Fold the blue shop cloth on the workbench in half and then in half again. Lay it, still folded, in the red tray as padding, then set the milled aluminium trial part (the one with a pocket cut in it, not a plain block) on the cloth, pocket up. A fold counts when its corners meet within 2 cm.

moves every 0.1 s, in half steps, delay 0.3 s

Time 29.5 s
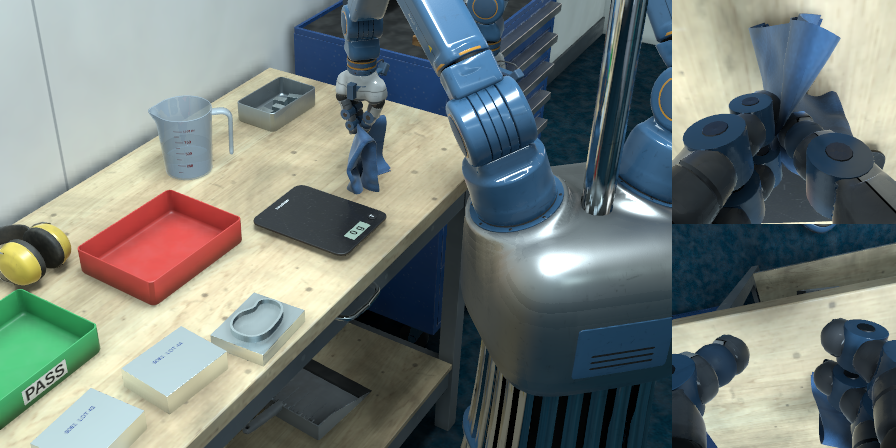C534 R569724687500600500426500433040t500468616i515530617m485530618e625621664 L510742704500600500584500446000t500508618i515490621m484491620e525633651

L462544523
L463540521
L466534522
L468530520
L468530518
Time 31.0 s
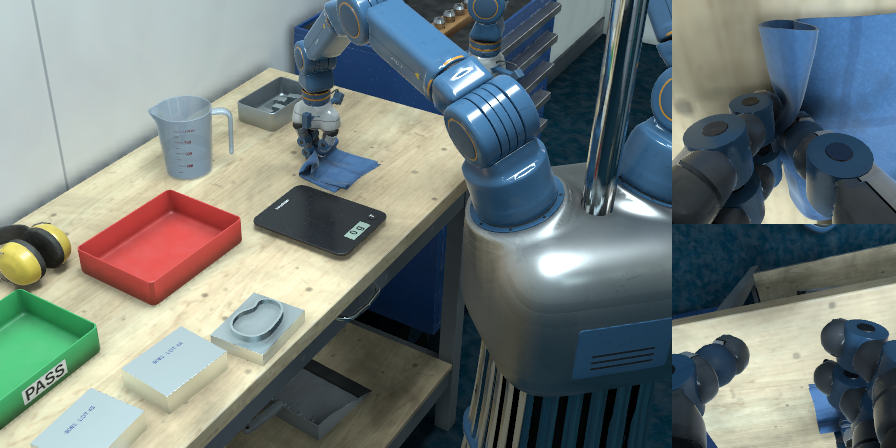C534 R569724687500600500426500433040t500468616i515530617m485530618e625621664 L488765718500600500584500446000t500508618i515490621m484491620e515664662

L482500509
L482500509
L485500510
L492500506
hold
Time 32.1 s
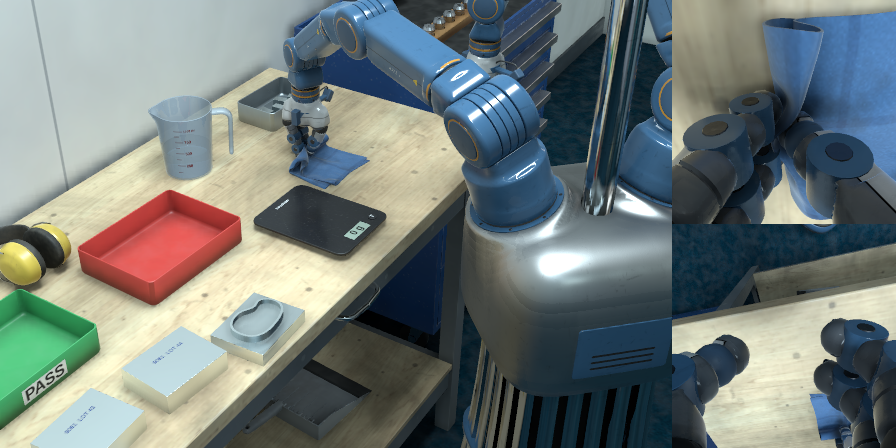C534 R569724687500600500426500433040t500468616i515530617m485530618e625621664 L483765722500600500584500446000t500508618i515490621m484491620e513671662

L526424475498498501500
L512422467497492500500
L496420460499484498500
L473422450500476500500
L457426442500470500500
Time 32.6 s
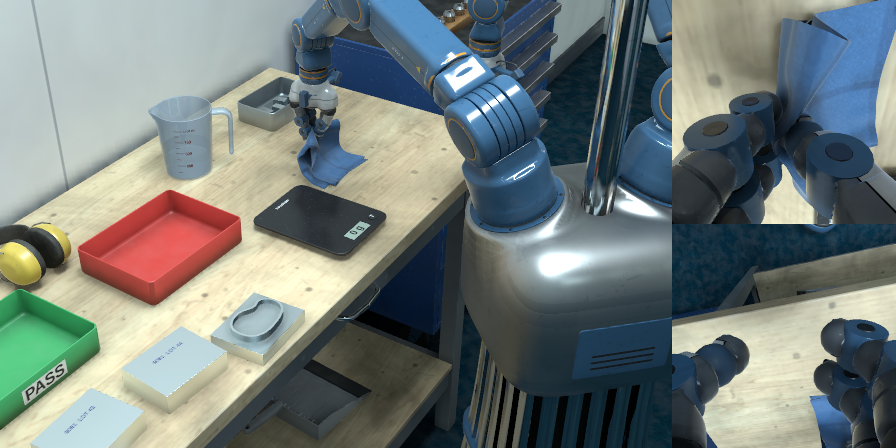C534 R569724687500600500426500433040t500468616i515530617m485530618e625621664 L488750718499600501584501446000t500508618i515490621m484491620e515654659

L446432438499466498500
L441440435499464498500
L439454433500462500500
L439466429500462500500
L436480426499464498500
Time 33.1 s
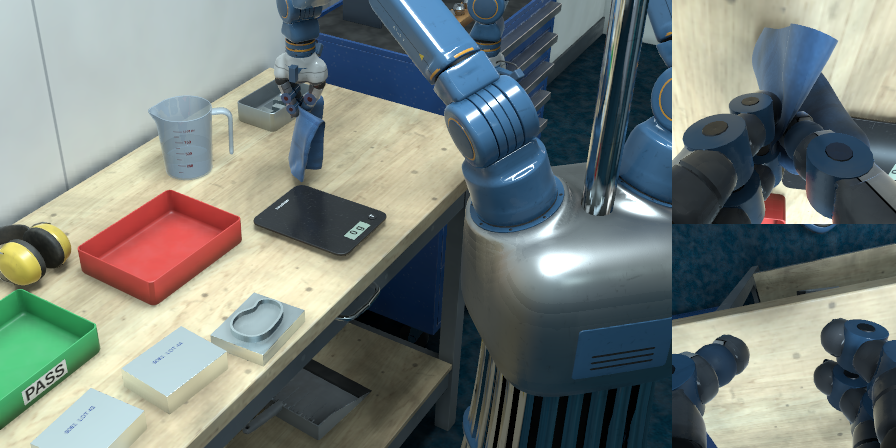C534 R569724687500600500426500433040t500468616i515530617m485530618e625621664 L480730704500600500594500467000t500508618i515490621m484491620e514637647

L435490427499464498500
L433498425498464501500
L433500425498464501500
L433500425500464500500
L433498425500464500500
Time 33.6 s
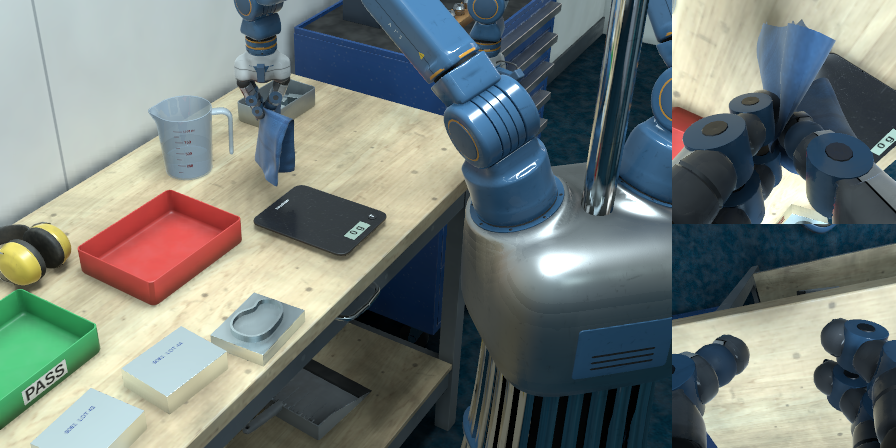C534 R569724687500600500426500433040t500468616i515530617m485530618e625621664 L462722685500600500600500502000t500508618i516490621m484491620e509631636

L434498422500462500500
L436500426500464500500
L440500430500466500500
L446500438500470500500
L460500455501478502500
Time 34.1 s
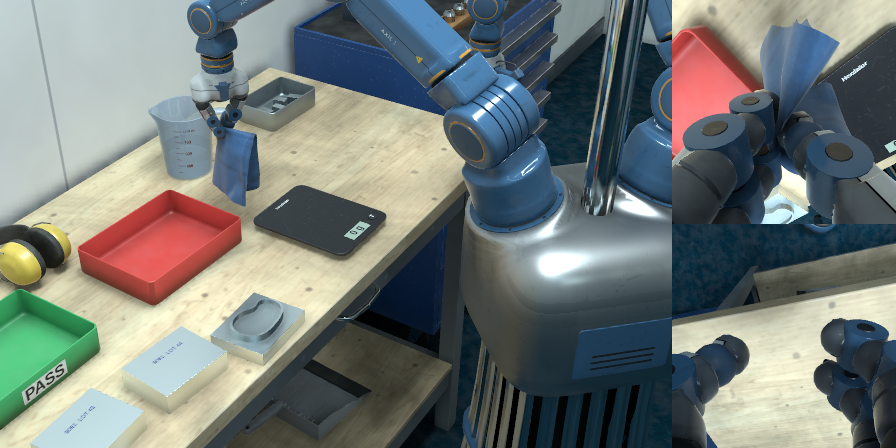C534 R569724687500600500426500433040t500468616i515530617m485530618e625621664 L443722665500600500593500536000t500508618i516490620m484491620e503633629

L476500473500486503500
L490498487
hold
hold
L500500500
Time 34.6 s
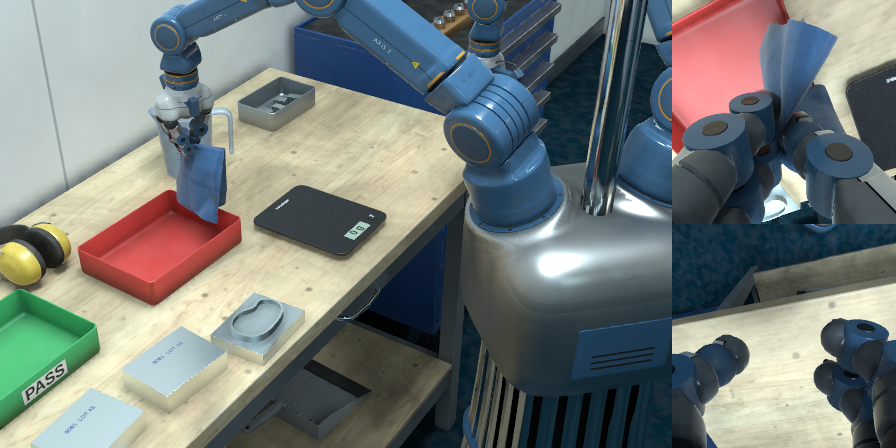C534 R569724687500600500426500433040t500468616i515530617m485530618e625621664 L430722651500600500582500558000t500507618i516490620m484491620e497637625

hold
hold
hold
hold
hold
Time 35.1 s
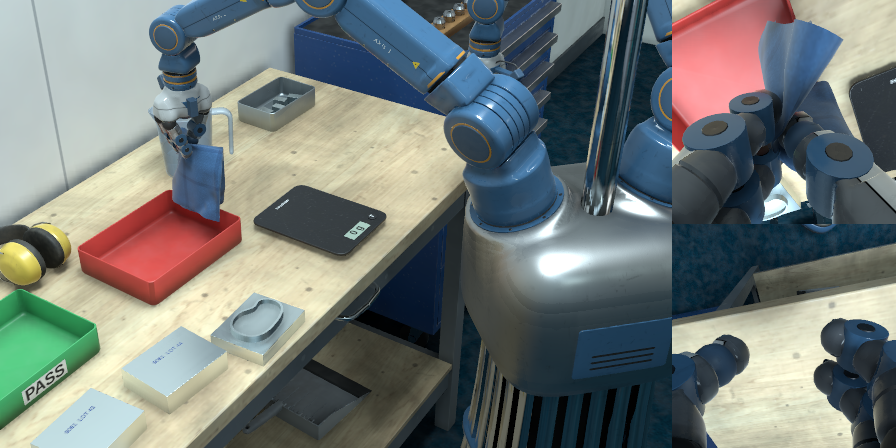C534 R569724687500600500426500433040t500468616i515530617m485530618e625621664 L430722651499600500581501558000t500507618i516490620m484491620e497637625

hold
hold
L500500500502500499500
hold
hold
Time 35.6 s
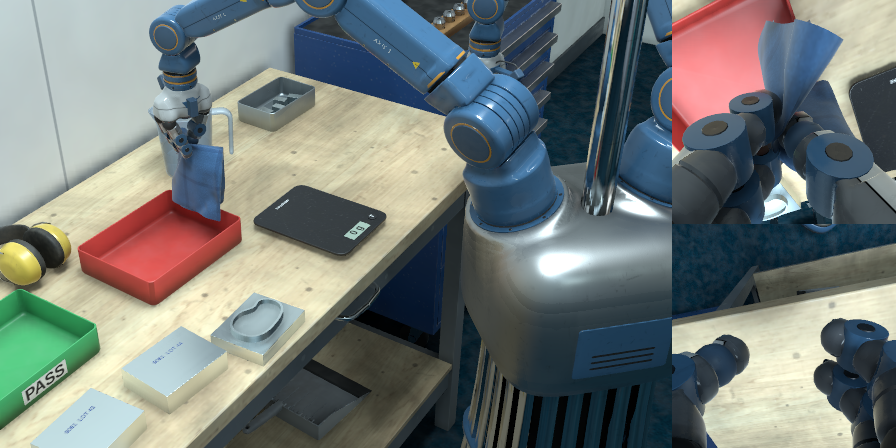C534 R569724687500600500426500433040t500468616i515530617m485530618e625621664 L430722651499600500581501558000t500507618i516490620m484491620e497637625

hold
L502498499
hold
hold
hold
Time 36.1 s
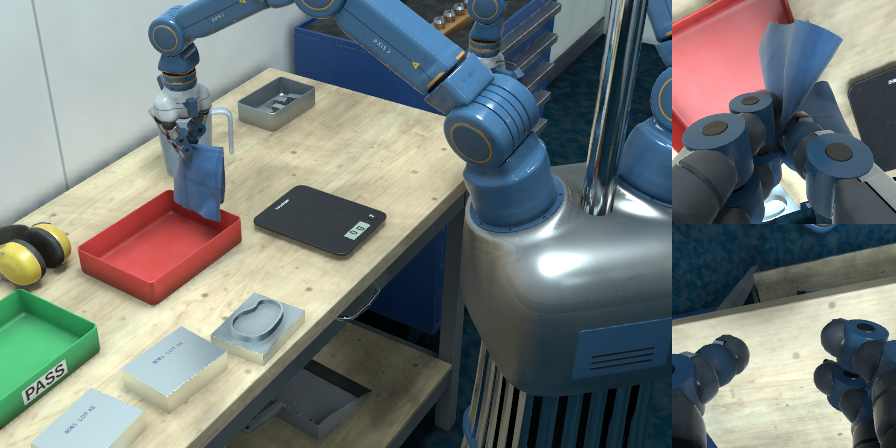C534 R569724687500600500426500433040t500468616i515530617m485530618e625621664 L430722651500600501581500558000t500507618i516490620m484491620e497637625

hold
hold
hold
hold
hold
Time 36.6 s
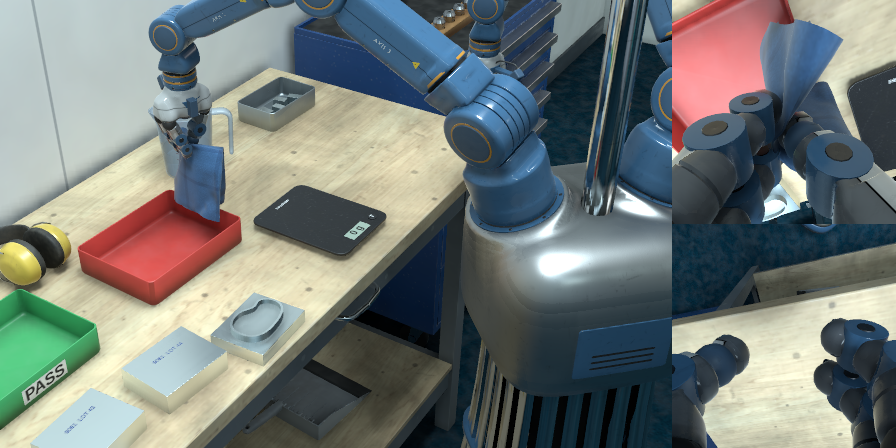C534 R569724687500600500426500433040t500468616i515530617m485530618e625621664 L430722651500600501581500558000t500507618i516490620m484491620e497637625

hold
hold
L484512487500504500500
L471526477500510500500
L475542479
L487554487
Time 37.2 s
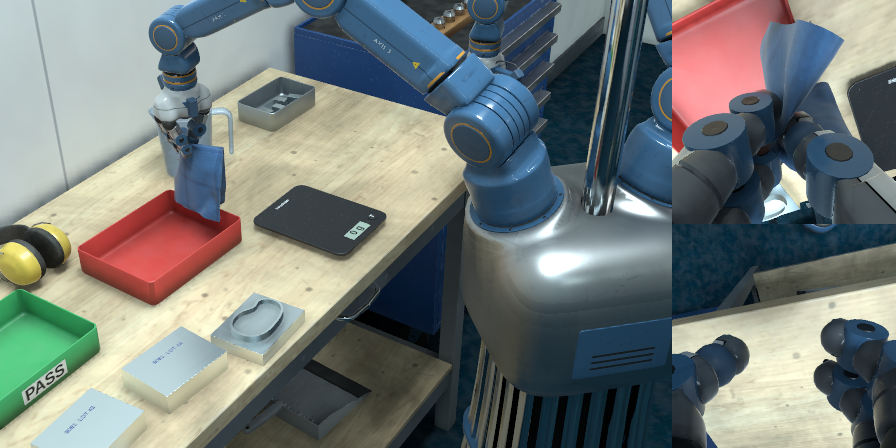C534 R569724687500600500426500433040t500468616i515530617m485530618e625621664 L430722651500600501582500558000t500507618i516490620m484491620e497637625

L489558486
L485556478
L480552465
L476548460
L478546459
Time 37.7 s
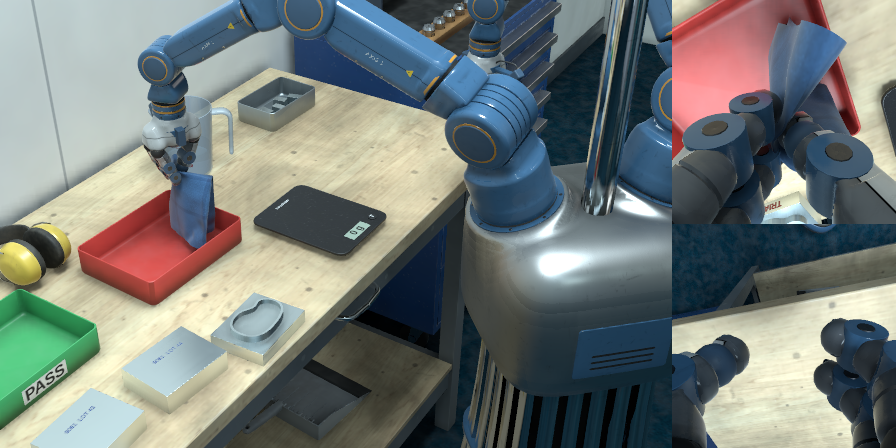C534 R569724687500600500426500433040t500468616i515530617m485530618e625621664 L424736645500600500584500555000t500507618i516490620m484491620e491646624

L479546461
L479546461
L477544462
L480540465
L481534466
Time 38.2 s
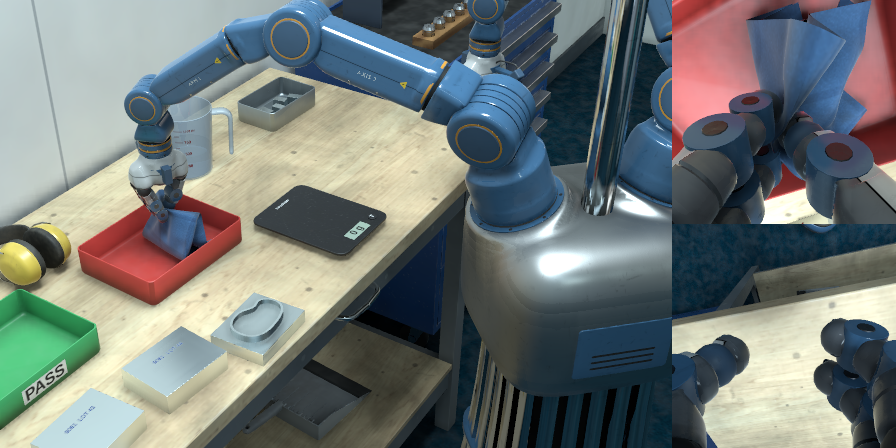C534 R569724687500600500426500433040t500468616i515530617m485530618e625621664 L418749635500600500584500555000t500507618i516490620m484491620e485657621

L482530468
L484530467
L485528468
L486524473
L490514485
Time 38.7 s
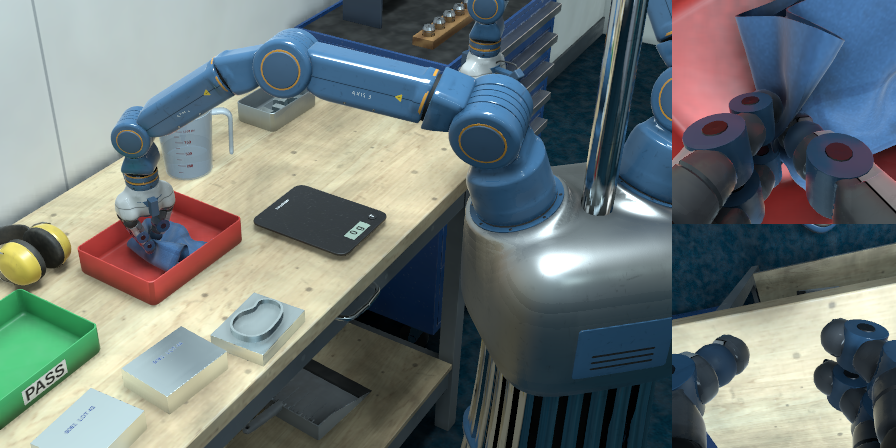C534 R569724687500600500426500433040t500468616i515530617m485530618e625621664 L413759626500600500584500555000t500507618i516490620m484491620e480668616

hold
L500498500
hold
hold
hold
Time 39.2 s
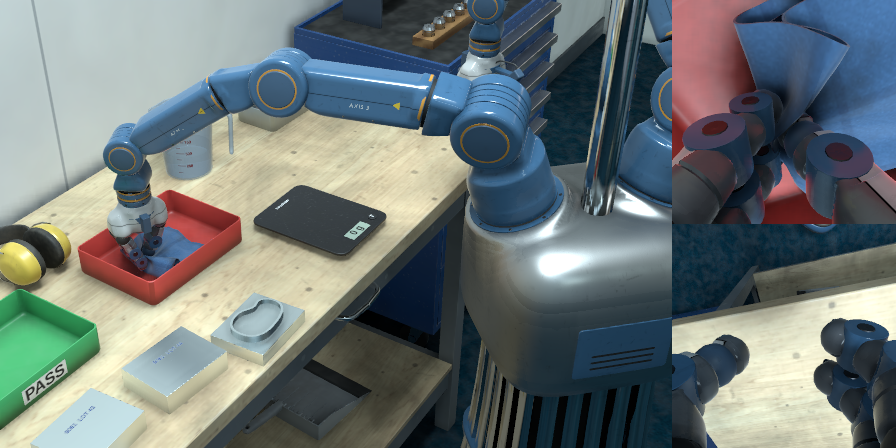C534 R569724687500600500426500433040t500468616i515530617m485530618e625621664 L410763621500600501584500555000t500507618i516490620m484491620e479674613

L507474509
L515446522
L517430528
L520430528499502498500
L518430526499504498500
L516428523500506500500
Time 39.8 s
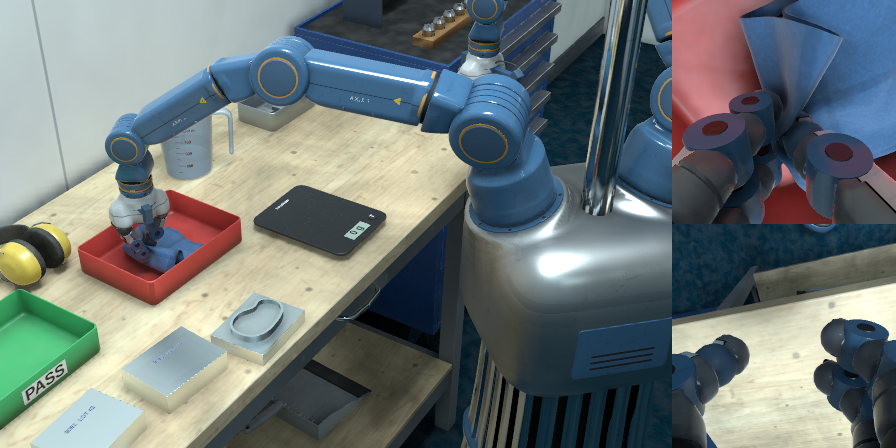C534 R569724687500600500426500433040t500468616i515530617m485530618e625621664 L411758624500600501584500555000t500507618i516490620m484491620e480668614

L514422524500512500500
L513420523500518500500
L512426521497524500500
L511438520497528500500
L508460517497532502500
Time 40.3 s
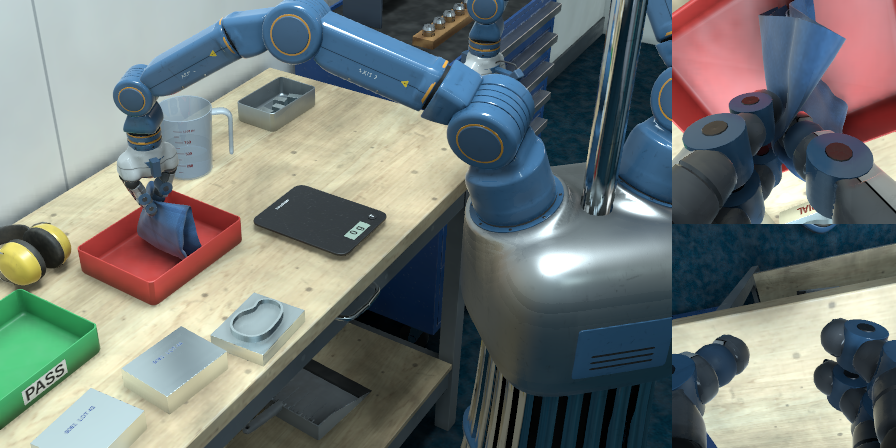C534 R569724687500600500426500433040t500468616i515530617m485530618e625621664 L416738631500600500587500550000t500507618i516490620m484491620e486652617

L507478512495536504500
L506486513494538502500e506488498
L504490512494538502500
L503494508494536502500
L506494511494536502500
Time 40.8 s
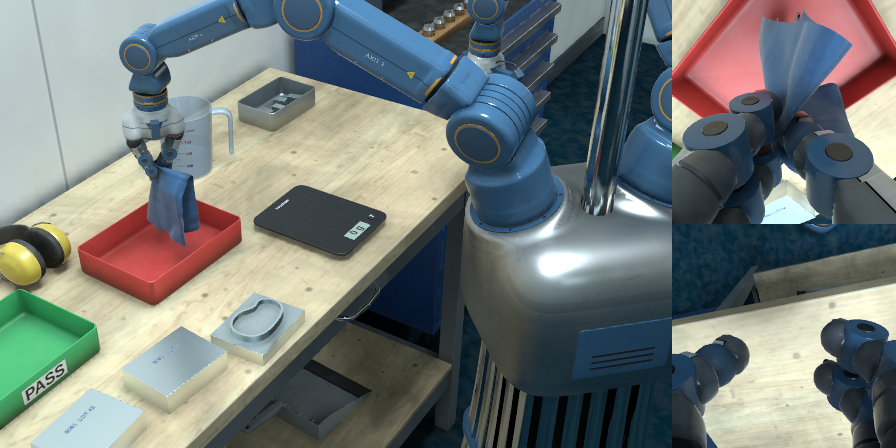C534 R569724687500600500426500433040t500468616i515530617m485530618e625621664 L419724636497600498597503524000t500507618i516490620m484491620e490643618

L506494511492538503500
L506496508491538502500
L505498509491536502500
L505498509491536502500
L506498508491538502500
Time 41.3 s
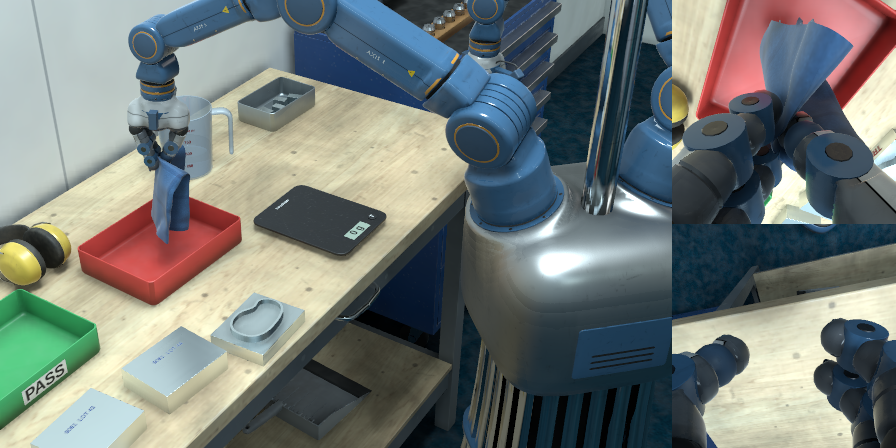C534 R569724687500600500426500433040t500468616i515530617m485530618e625621665 L420722639493600493599506488000t500507618i516490621m484491620e492640618

L505498509490538500500
L505498509490536500500
L505500509492536499500
L505500509490536497500
L506498508489536499500
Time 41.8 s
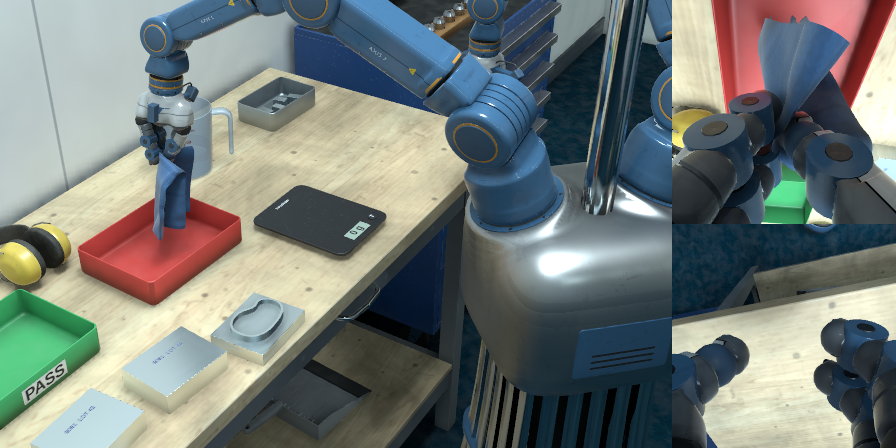C534 R569724687500600500426500433040t500468616i515530617m485530618e625621665 L421722641488599488588505453000t500507618i516490621m483491620e493639620

L506498508489536499500
L505498509489536499500
L505500509489536499500
L505498509489536499500
L505498509488536497500
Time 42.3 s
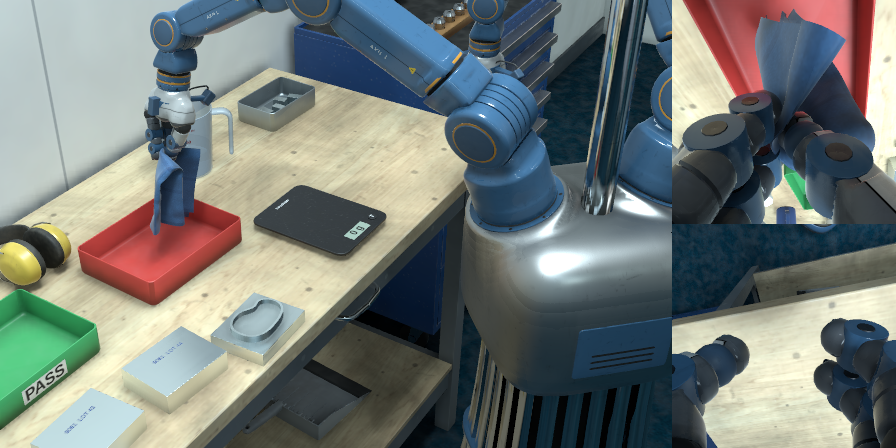C534 R569724687500600500426500433040t500468616i515530617m485530618e625621665 L423722644484597483567498426000t500507618i516490621m483491620e495638621

L505498509488536497500
L505500509488536497500
L505498509486536496500
L506498508486534496500
L506498508486534496500
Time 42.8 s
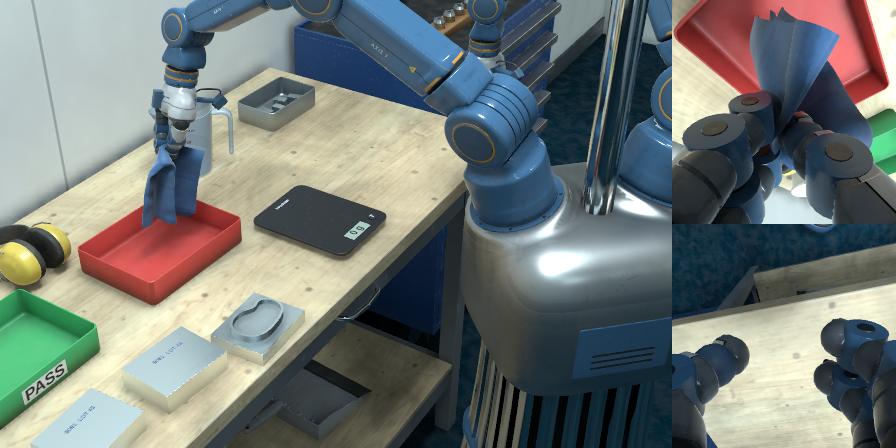C534 R569724687500600500426500433040t500468616i515530617m485530618e625621665 L424721647479595478538487408000t500507618i516490621m483491620e496637623

L505498509486534496500
L505500509485536494500
L503500508485534494500
L505500506485534494500
L506500508485534494500
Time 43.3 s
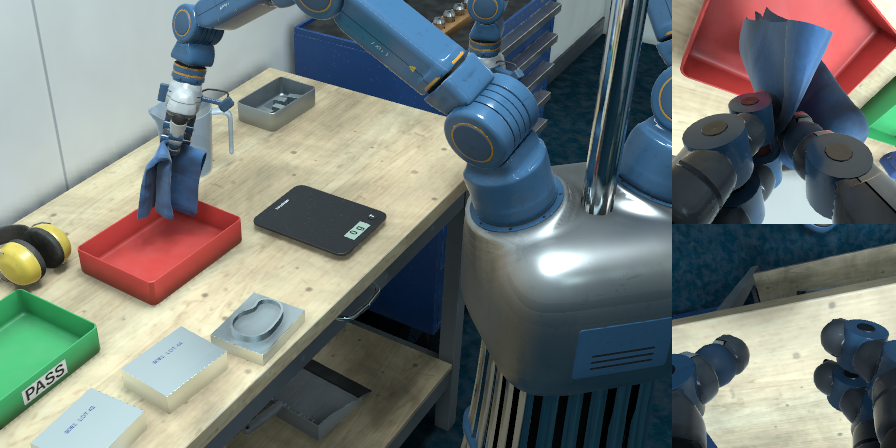C534 R569724687500600500426500433040t500468616i515530617m485530618e625621665 L425721649475593473505474404000t500507618i516490621m483491620e497637625

L506498511483534495500
L505498509482534494500
L505500509484532492500
L503500508484532492500
L505498506485530494500
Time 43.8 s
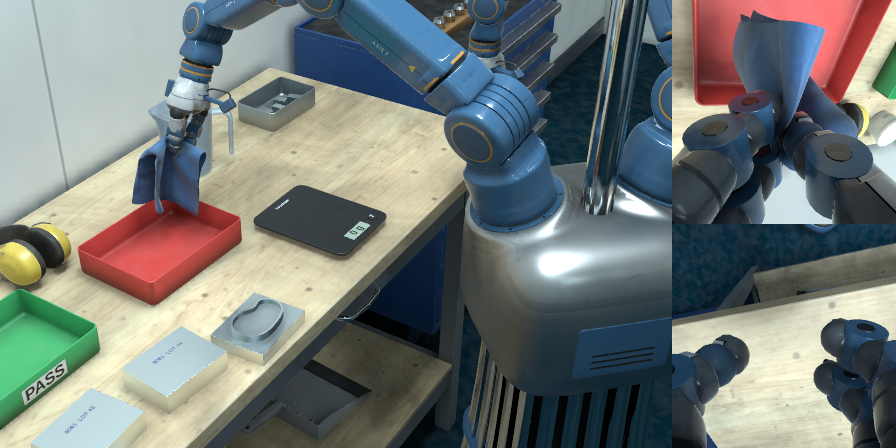C534 R569724687500600500426500433040t500468616i515530617m485530618e625621665 L427721652470590469472460413000t500507618i516490621m483491620e498637627

L504498505491520495500
L502498503495512497500
L501500502495508497500
L501500502496508498500
L501498502496508498500
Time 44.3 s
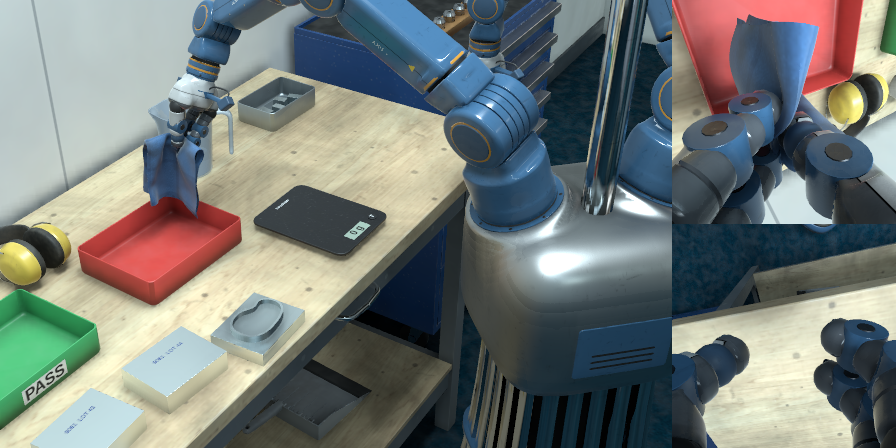C534 R569724687500600500426500433040t500468616i515530617m485530618e625621665 L428721654467588465448452430000t500507618i516490621m483491620e498638629

L501498502496508498500
hold
hold
hold
hold
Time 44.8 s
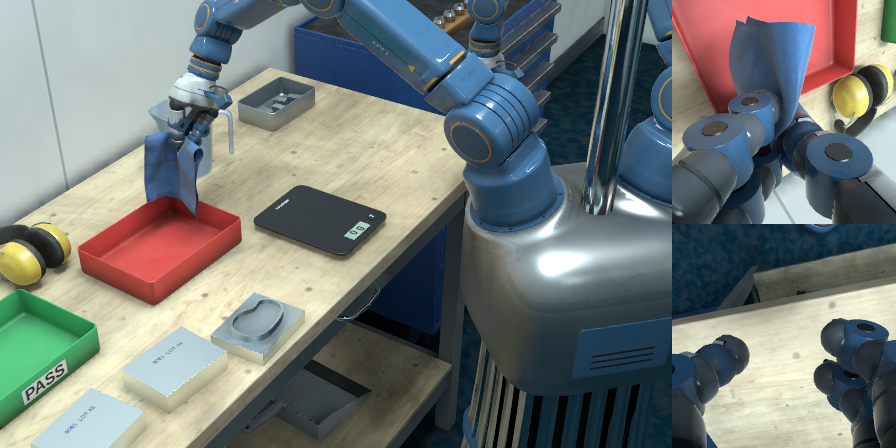C534 R569724687500600500426500433040t500468616i515530617m485530618e625621665 L428721654466587464441450436000t500507618i516490621m483491620e498638629

hold
hold
hold
hold
hold
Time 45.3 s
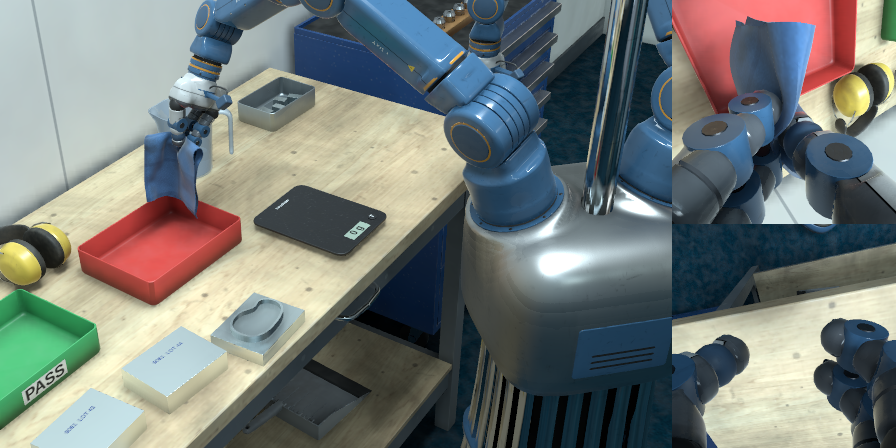C534 R569724687500600500426500433040t500468616i515530617m485530618e625621665 L428721654466587464441450437000t500507618i516490621m483491620e498638629

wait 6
L518512496
L531526494
L529538495
L520546499
L508554501
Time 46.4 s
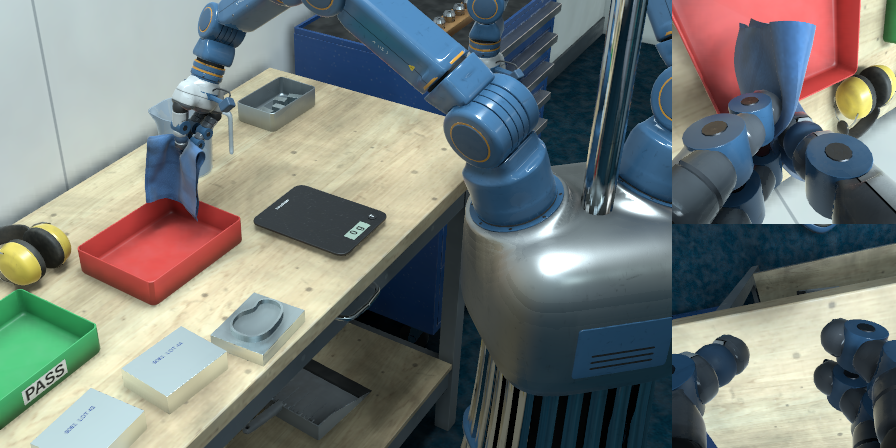C534 R569724687500600500426500433040t500468616i515530617m485530618e625621665 L430723654466587464441450437000t500507618i516490621m483491620e499637629

L499552496
L484540477502500499500
R502498499 L471526457503500498500
L465518446505500496500
L465518446505500496500
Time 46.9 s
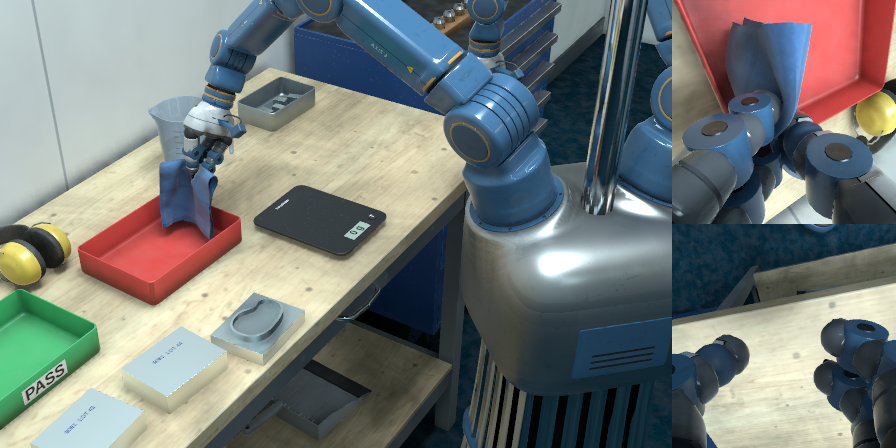C534 R569724687500600500426500433040t500468616i515530617m485530618e625621665 L433736653466587464441450437000t500507618i516490621m483491620e498641632

L465524449508500494500
L467532452509500493500
L468536454511498491500
L470536455513498487500
L472536458513498487500
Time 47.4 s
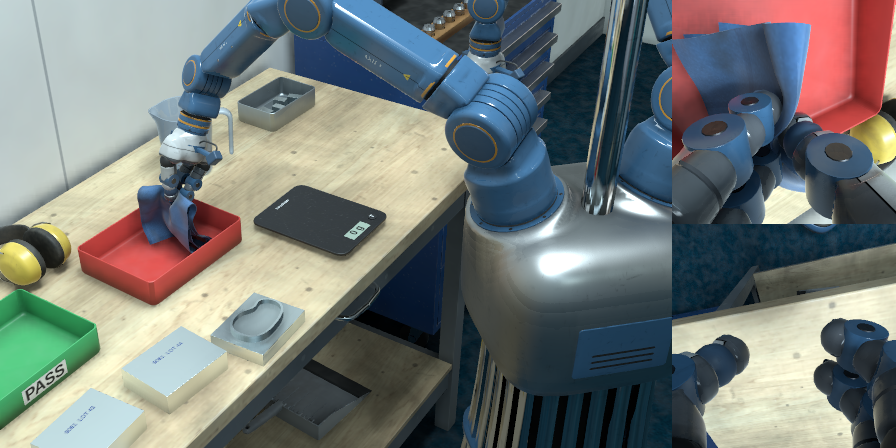C534 R569724687500600500426500433040t500468616i515530617m485530618e625621664 L423743639470590468439456434000t500507618i516489621m483491620e492645625

L475536461513498490500
L477534465513500490500
L480532468513500490500
L481532469511498491500
L481532469511498491500
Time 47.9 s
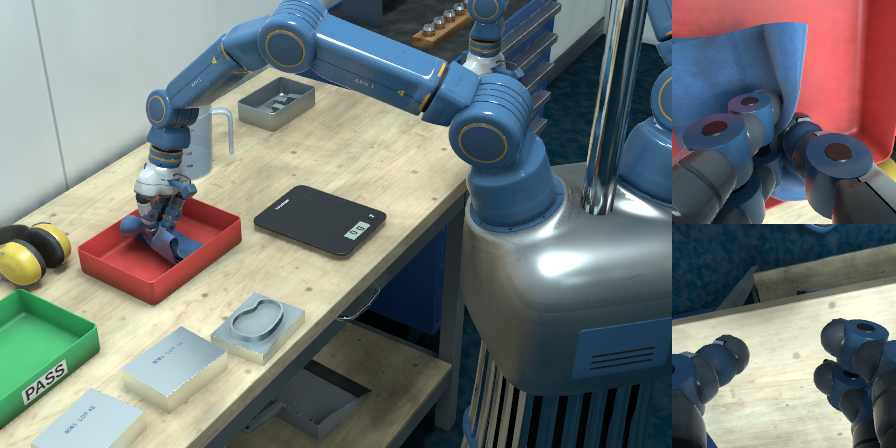C534 R569724687500600500426500433040t500468616i515530617m485530618e625621664 L415753628481596478436471429000t500507618i516489621m483491620e484655615

L482532471511498491500
L483528475509498493500
L490516485506500495500
hold
hold
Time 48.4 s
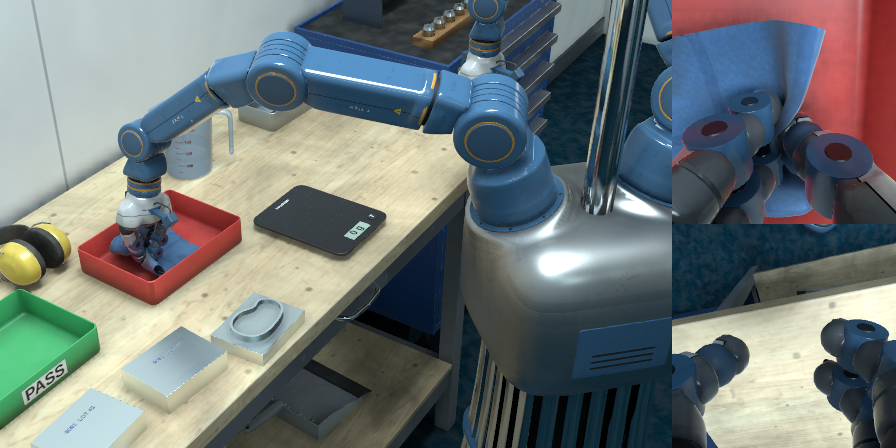C534 R569724687500600500426500433040t500468616i515530617m485530618e625621664 L410762620490599488435484426000t500507618i516489621m483491620e478667606

hold
hold
hold
L499496498t500494497i500503499
L498494497t500510503i500489503m502487504
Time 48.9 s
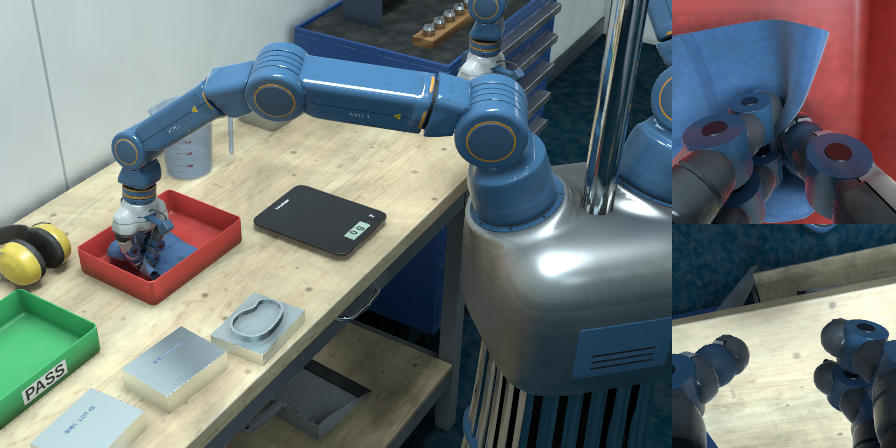C534 R569724687500600500426500433040t500468616i515530617m485530618e625621664 L409763619491599490435486425000t500507618i516489621m483491620e477670604

L498492497t500538507i500462504m502460505
L499488496t500558501i500448499m502446500
L502470499t500554495i500450495m501449495
L502452503
L505440506t500522492m500480493
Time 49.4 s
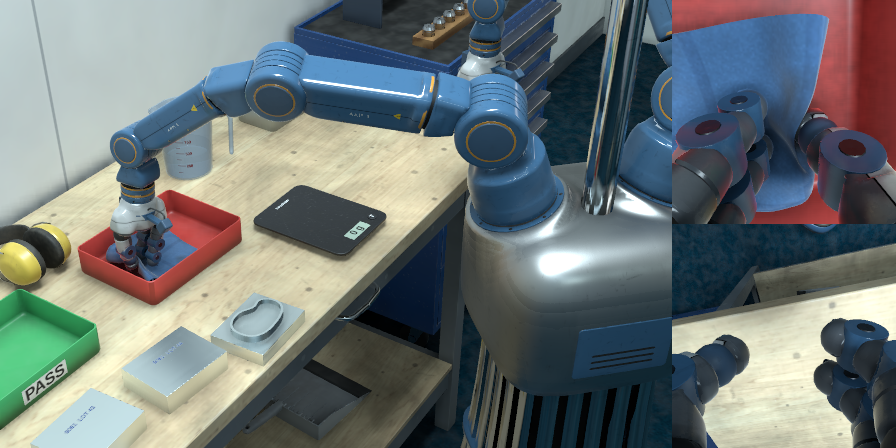C534 R569724687500600500426500433040t500468616i515530617m485530618e625621664 L409762618491599490435486425029t500525623i516473625m484473625e478670604

L508440507500498500500t500513494i500487495m500488495
L512440506503490500500t500505498i500491496m500492496
L518440504506482498500
L525444503508476497500t500499501m500495497
L528452503508472497500
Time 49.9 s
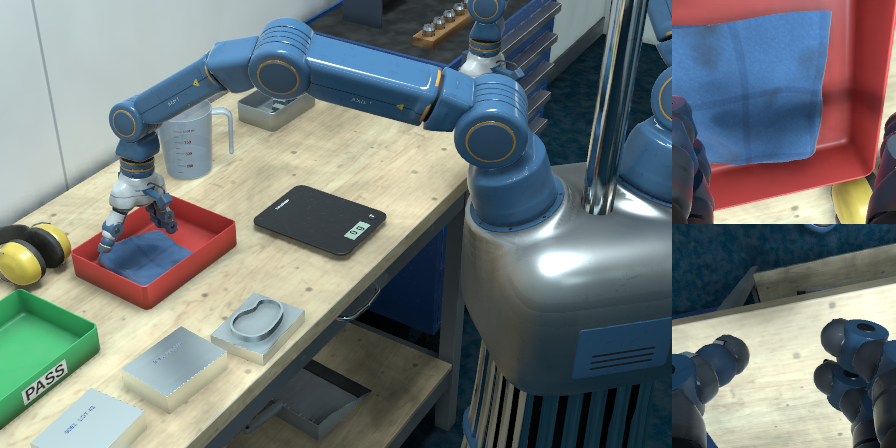C534 R569724687500600500426500433040t500468616i515530617m485530618e625621664 L410748619491599490436486424115t500573615i516435620m485435620e480660603

L522462503506476498500
L516474500503482498500
L507488499503490498500
L502496499
hold
